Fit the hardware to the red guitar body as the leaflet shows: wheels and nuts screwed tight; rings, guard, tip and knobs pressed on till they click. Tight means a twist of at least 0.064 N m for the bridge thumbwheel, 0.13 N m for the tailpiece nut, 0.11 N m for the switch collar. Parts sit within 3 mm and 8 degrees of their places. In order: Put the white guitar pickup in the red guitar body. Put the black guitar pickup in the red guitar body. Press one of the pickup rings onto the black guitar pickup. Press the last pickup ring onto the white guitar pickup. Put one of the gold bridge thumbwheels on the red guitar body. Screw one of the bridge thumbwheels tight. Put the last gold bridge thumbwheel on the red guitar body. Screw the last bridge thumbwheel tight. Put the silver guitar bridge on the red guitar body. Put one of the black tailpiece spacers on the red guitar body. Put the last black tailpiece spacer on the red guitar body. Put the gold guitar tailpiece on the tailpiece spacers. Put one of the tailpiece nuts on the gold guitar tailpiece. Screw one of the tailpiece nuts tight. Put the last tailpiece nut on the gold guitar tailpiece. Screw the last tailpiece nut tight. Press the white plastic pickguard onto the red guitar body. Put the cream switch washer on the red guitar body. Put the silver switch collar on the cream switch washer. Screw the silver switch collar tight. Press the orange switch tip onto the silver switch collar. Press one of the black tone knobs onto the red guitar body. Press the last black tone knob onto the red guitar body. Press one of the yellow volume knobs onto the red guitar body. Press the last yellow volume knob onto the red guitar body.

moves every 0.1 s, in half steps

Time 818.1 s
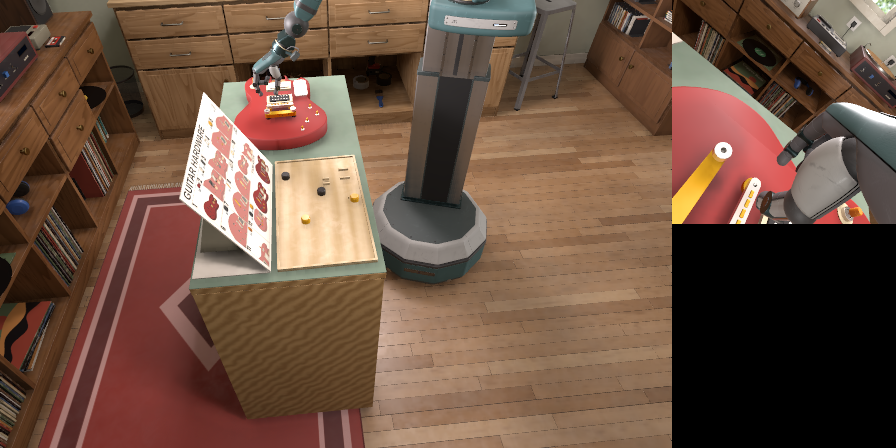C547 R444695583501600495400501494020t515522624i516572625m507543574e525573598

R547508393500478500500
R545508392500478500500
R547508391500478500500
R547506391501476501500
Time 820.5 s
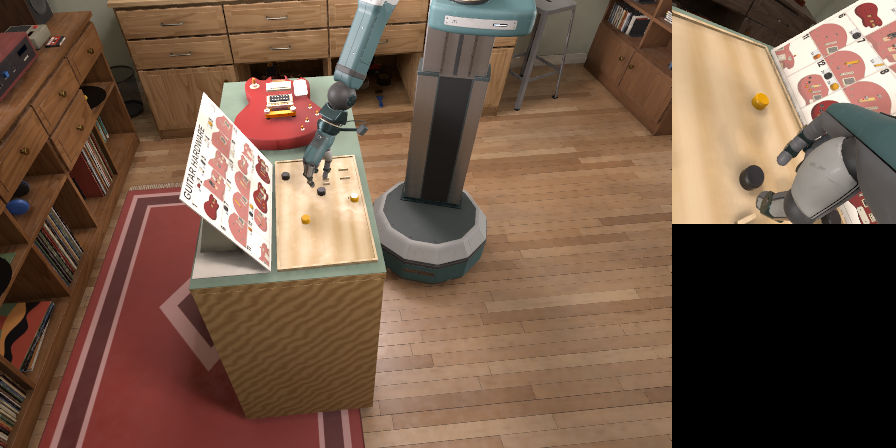C547 R486710488500600500429500430020t515522624i516572625m507543574e543589550

R509526484
R504530493
R500526497
R500520500
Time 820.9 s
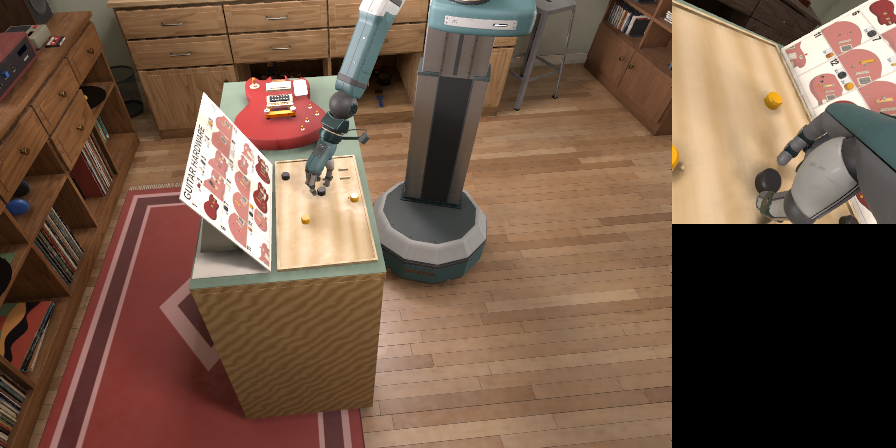C547 R487716486501600500430501429020t515522624i516572625m507543574e543594548

R500512500
hold
R500500500
hold
Rt500504500i500495500
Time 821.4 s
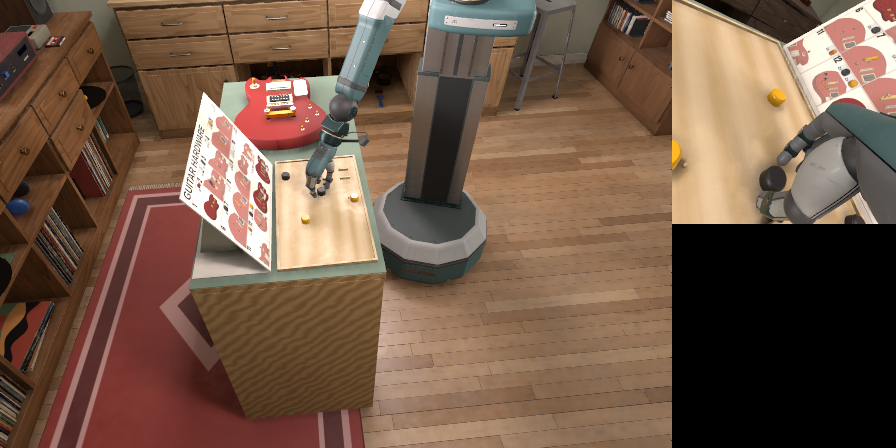C547 R487717486500600500429500429020t515522624i516572625m507543574e543595548

hold
hold
Rt500503500i500495500
Rt500503500i500495500
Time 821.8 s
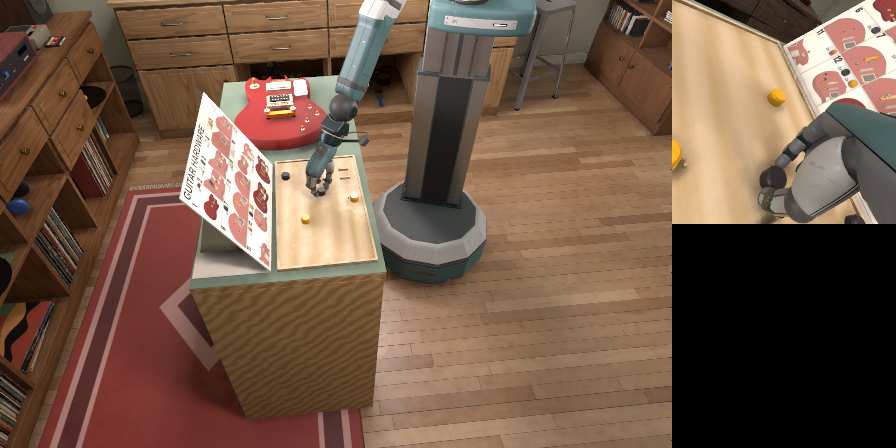C547 R487717486500600500429500429014t515526624i516567625m507543574e543595548

Ri500495500
Rt500499500i500499499
Rt500504499i500495498m500500499
Rt500510498i501491497m500500497
